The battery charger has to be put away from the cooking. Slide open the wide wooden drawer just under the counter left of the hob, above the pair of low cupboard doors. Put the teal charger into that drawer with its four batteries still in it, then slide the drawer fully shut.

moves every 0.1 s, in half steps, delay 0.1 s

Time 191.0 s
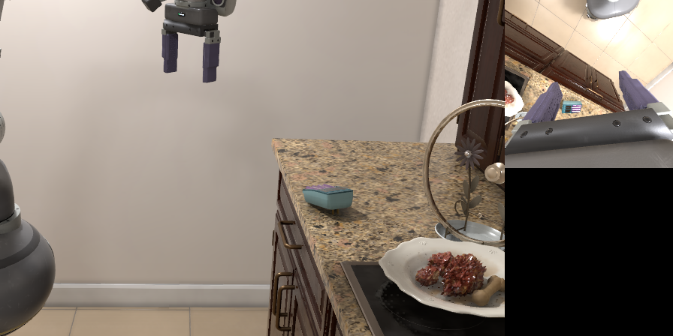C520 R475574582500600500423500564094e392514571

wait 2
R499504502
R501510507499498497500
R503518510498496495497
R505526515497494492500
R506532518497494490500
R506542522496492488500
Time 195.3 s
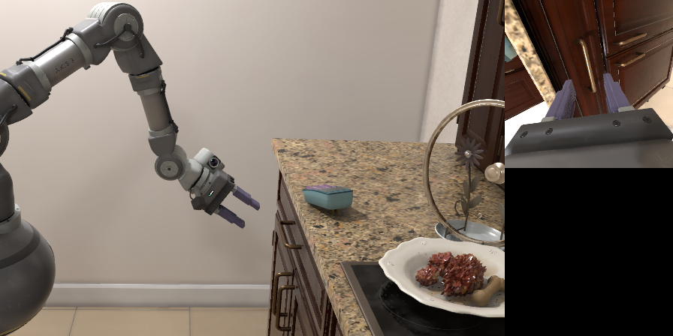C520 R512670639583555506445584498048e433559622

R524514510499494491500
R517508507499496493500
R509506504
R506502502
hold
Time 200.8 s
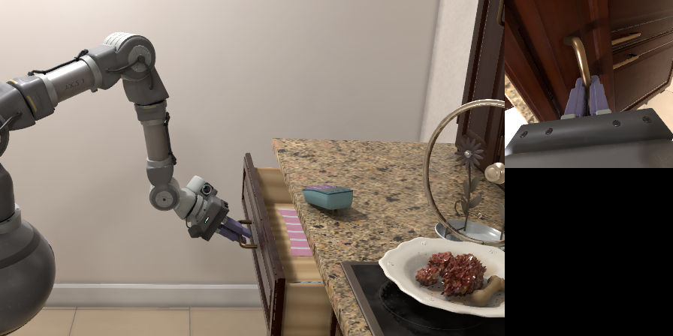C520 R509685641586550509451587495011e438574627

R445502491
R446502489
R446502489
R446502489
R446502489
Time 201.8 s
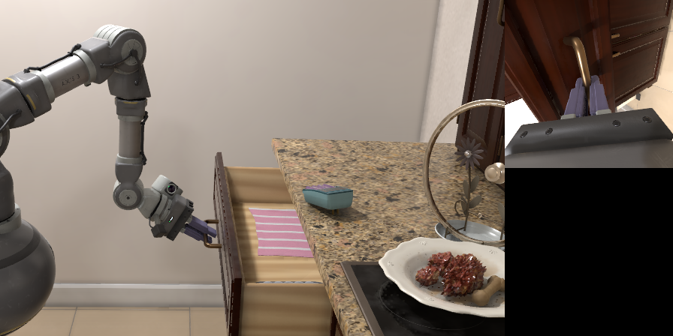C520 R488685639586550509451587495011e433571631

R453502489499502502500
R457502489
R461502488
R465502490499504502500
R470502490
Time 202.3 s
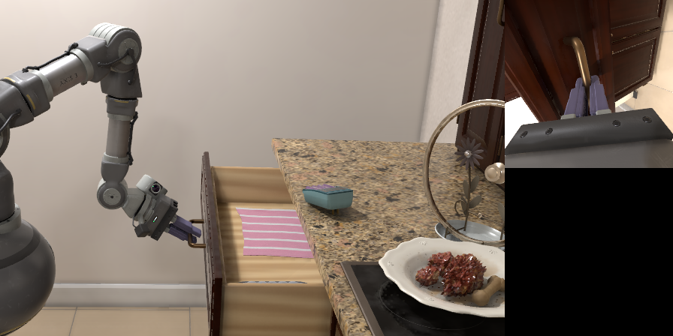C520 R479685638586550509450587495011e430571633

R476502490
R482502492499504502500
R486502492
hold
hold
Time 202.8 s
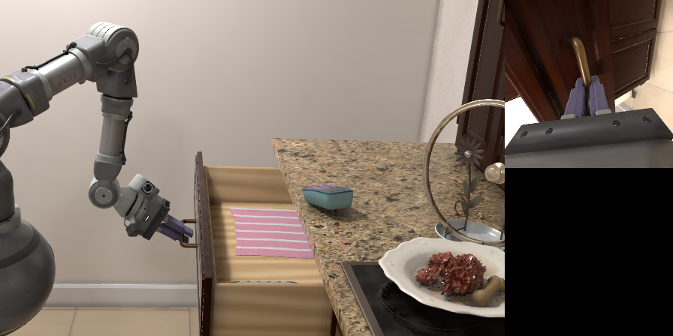C520 R474685638586550509450586495011e429571634

hold
hold
R494502493
R490502494
R486502492
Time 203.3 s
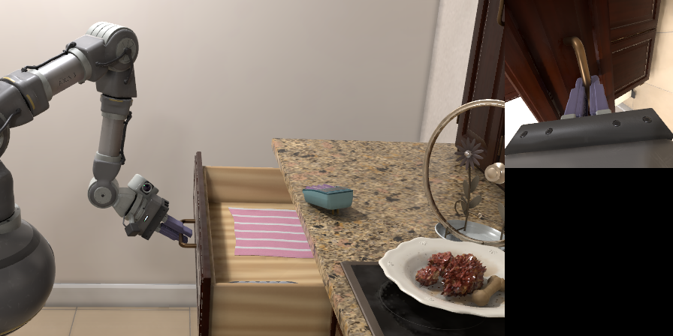C520 R474685638586550508450586495011e428571635

R482502492
R482502492
R482502492
R482502492
R482502492
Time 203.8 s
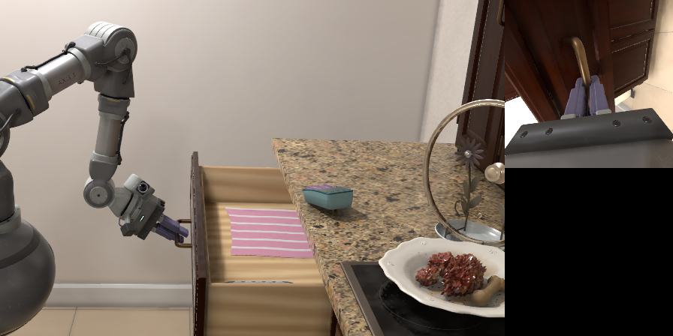C520 R471685637586550508450586495011e427571636

R480502492
R480502492
R482500492
R482500492
R482500492
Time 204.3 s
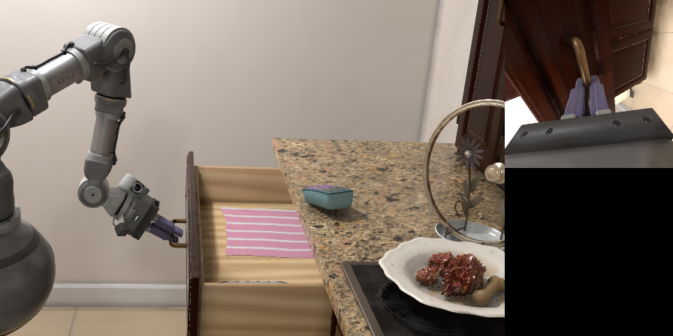C520 R468685637586550508450586495011e426571637

R482500492
R482500492
R482500492
R481500494
R479500493
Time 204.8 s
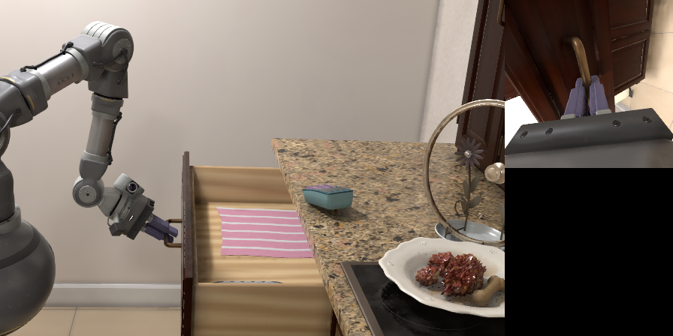C520 R465685637586550508450586495011e425572638

R481500494
R481500494
R481500494
R481500494
R481500494
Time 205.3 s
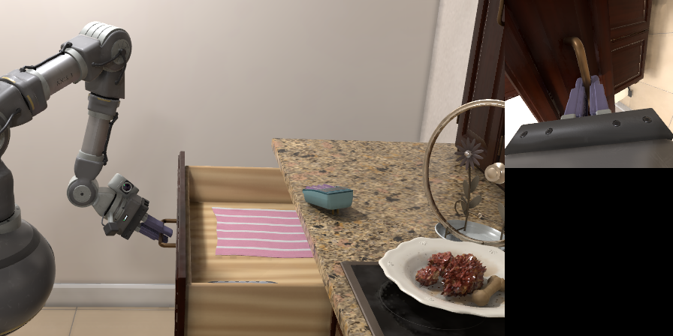C520 R462685637586550508450586495011e424572639

R483500495
R483500495
R483500495
R481500494
R481500494
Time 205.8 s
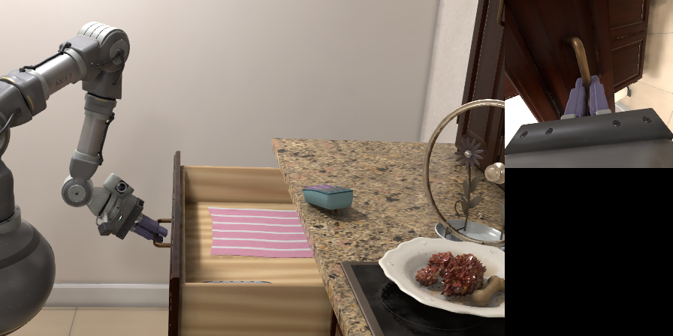C520 R459685636586550508450586495011e422573640

R481500494
R483500495
R483500495
R483500495
R481500494
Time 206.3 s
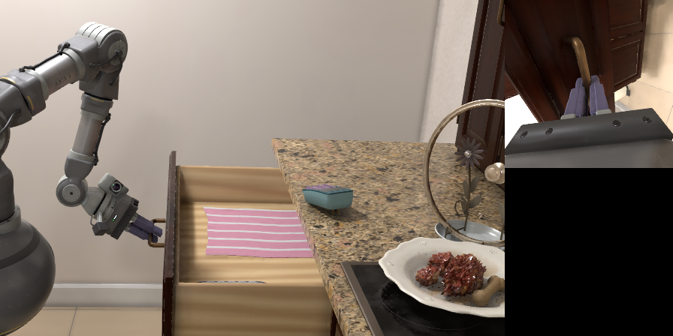C520 R456685636586550508450586495011e421573641

R481500494
R483500495
hold
hold
hold
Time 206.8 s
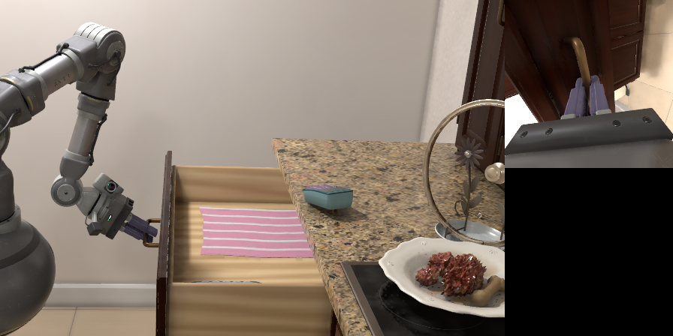C520 R453685636586550508450586495011e420573642

hold
R500498500500500500500
hold
hold
hold
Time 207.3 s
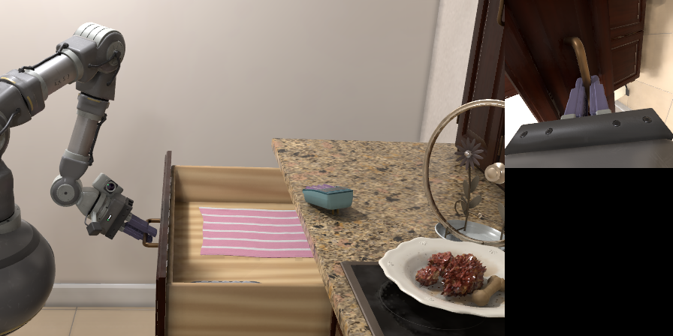C520 R453685636586550508450586495011e420573642

hold
R500500500
hold
hold
R500500500500500500525
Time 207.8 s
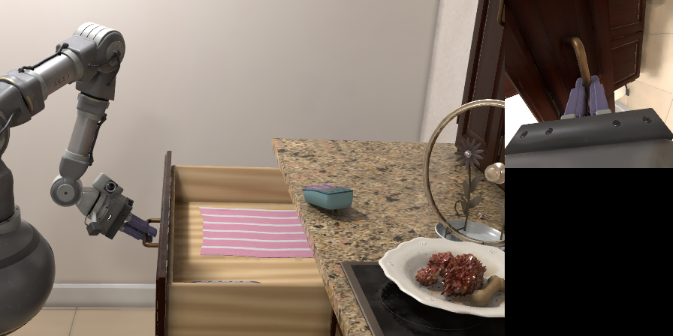C520 R453685636586550508450586495011e420573642

hold
hold
hold
hold
hold
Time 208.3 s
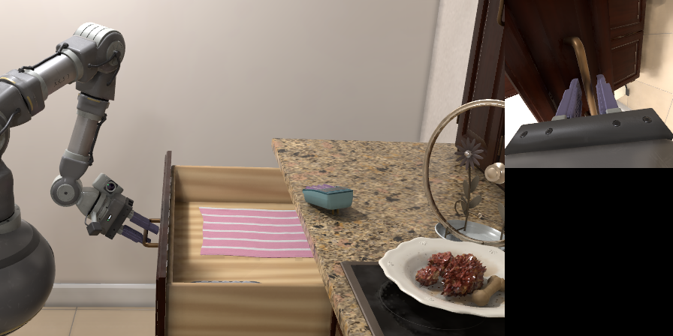C520 R453685636586550508450586495036e420573642

R496498498
R487494495
R477486493502500501500
R464478494
R457474495
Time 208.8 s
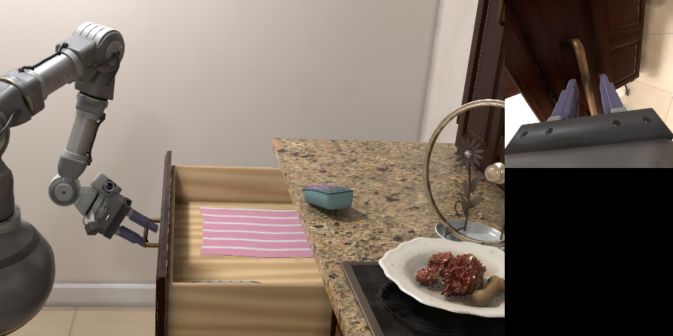C520 R451685635586551508450586495036e419573642

R458476496
R465480496
hold
R490492498
hold
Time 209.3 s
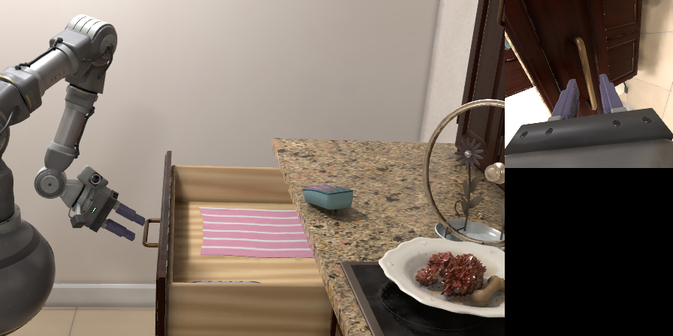C520 R444680634586551508449586496036e415570643

hold
hold
R500498500497500501500
R499494502497500503500
R499484502495500507500
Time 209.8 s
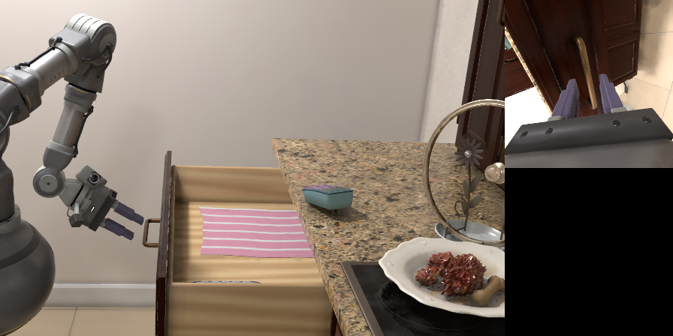C520 R444680634586551508449586495036e415569643

R497476501492500508500
R497464501489500511500
R497454503486498514500
R500444504484498517500
R503436503481496520500
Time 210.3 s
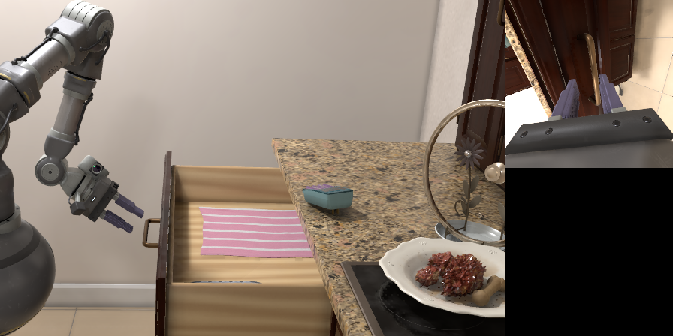C520 R443674635582557504444582489036e414556636

R509428504477496523500
R514422503477496525500
R523416503477498525500
R530416501477498525500
R540418501477496523500
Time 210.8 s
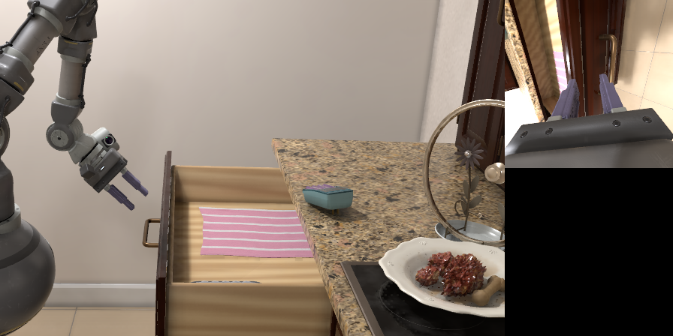C520 R445660635573568497433570477036e409537621

R548424500479496524500
R557426498480496522500
R563430494480496522504
R568434491481496520500
R571440490481496520511
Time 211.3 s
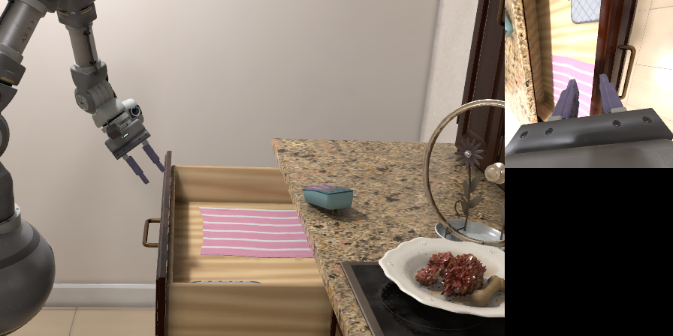C520 R456643635560579486423553465036e405524602

R574446489481496520500
R576450488482496518508
R578454489482496517500
R578458489485498515509
R581460488487498512500
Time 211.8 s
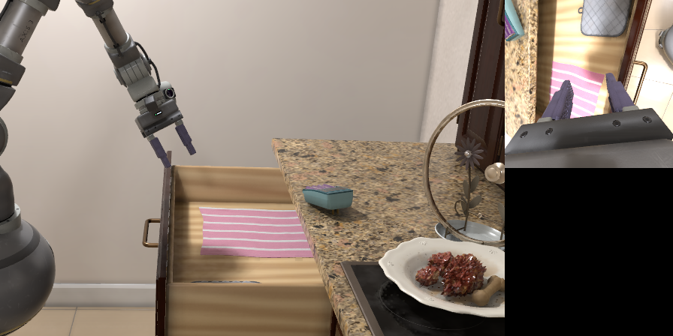C520 R472633633549584477417537457063e410524596

R582464484489498511508
R585464483490498509500
R585468483490498509509
R587472482490498509500
R589476483491498507507
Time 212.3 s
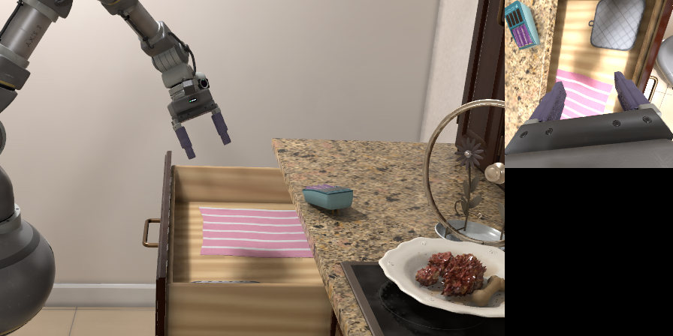C520 R489625630543585471415527454081e418528595

R591480483492498508500
R591484483492500508504
R591488483493500506500e559544498
R592492482493498506500
R594496482494498504500
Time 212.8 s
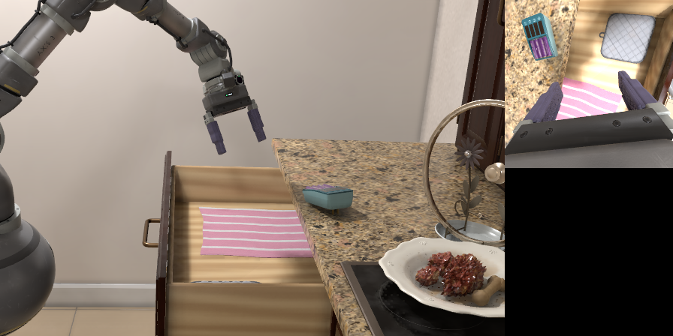C520 R505622627538586466414519452092e427534595

R595498480494498504500
R594504482494500504500
R593506484
R588508486497498503500
R581508488497498501500
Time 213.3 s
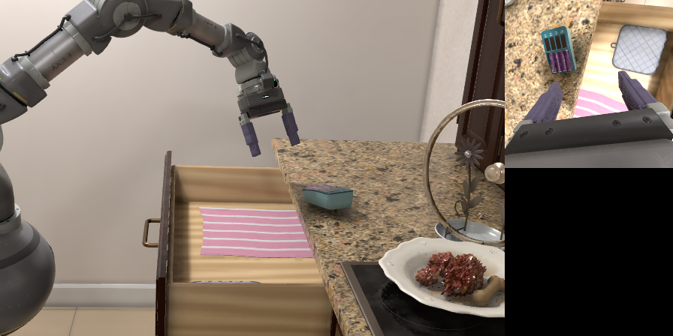C520 R524622623534586463414513451092e440546596

R569510490
R558512489
R549510492
R540506493
R528504496
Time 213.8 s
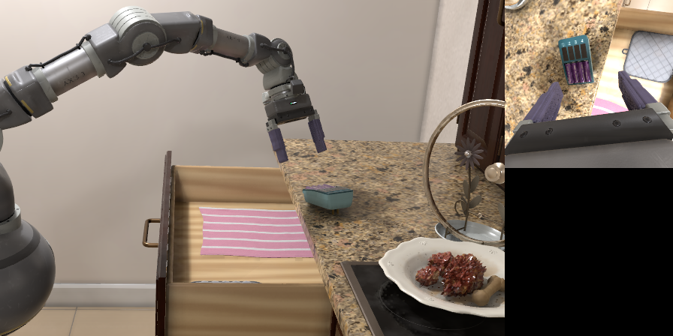C520 R538624621534586462414512451092e448559599

R519502497498500499500
hold
hold
hold
hold
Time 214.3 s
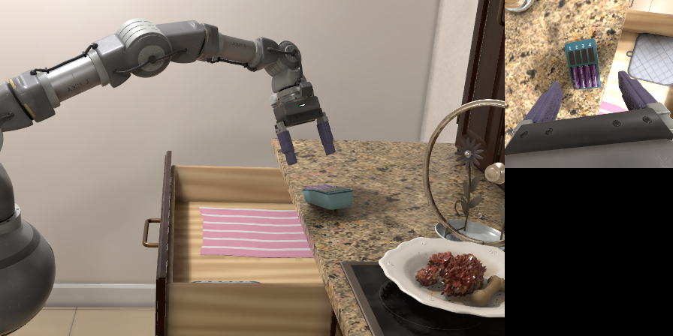C520 R543625620534586462414512450092e451564600

R500500500
R503502499
R505508498500498500500
R510514496
R513522495499498502500
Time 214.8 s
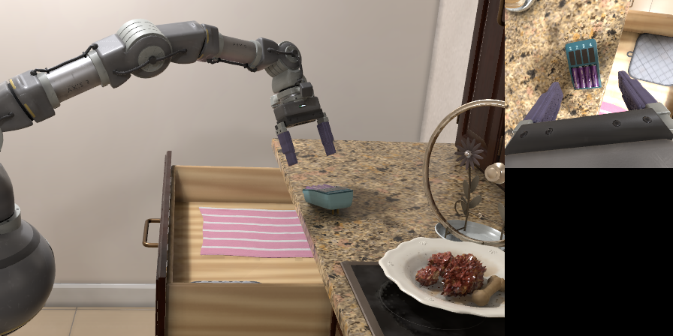C520 R543625620534586462414512450092e451565600

R518528492499498502500
R522536489499496502500
R526540485499496502500
R525544482499496502500
R527546481499496502500
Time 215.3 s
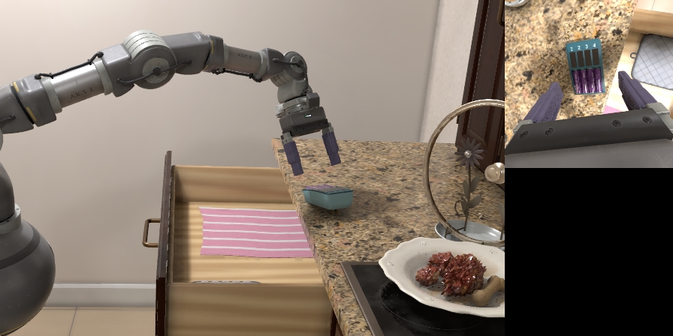C520 R547631619534586462415510448092e454571600

R525546482
R521546481
R518542483
R515536485
R513530488
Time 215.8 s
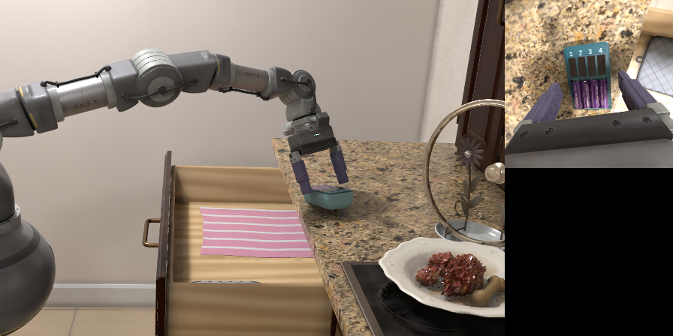C520 R552641615533586462416509447092e457581600

R511524489
R508516490
R505512493
hold
R501502498
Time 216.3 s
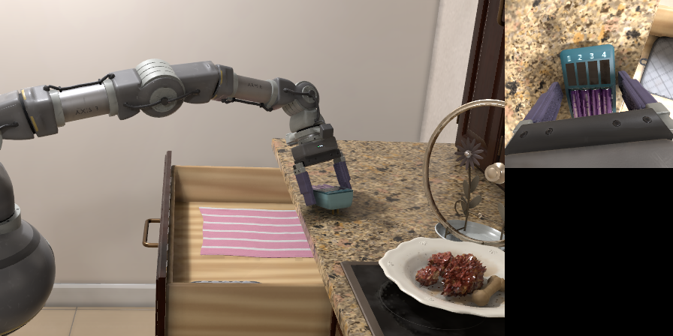C520 R554646613533586462416509447092e458585599

hold
hold
R500498500498500499489
hold
hold
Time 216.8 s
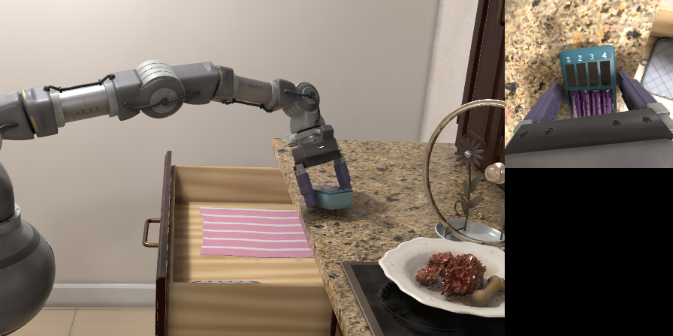C520 R554646613534586462416509447092e458585599

hold
hold
R498500499502500501493
hold
hold
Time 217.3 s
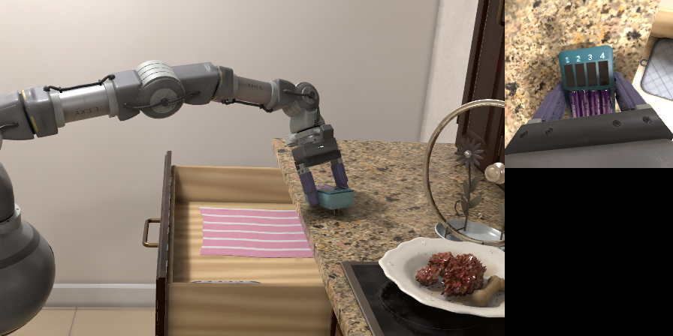C520 R554646613534586462416509447074e458585599

R500500500
R500500500500500500493
hold
hold
hold
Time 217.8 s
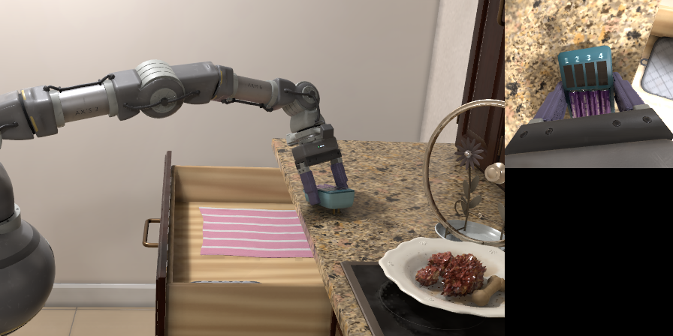C520 R554645613534586462416510447071e458585599

hold
R498504499497500501490
hold
hold
hold
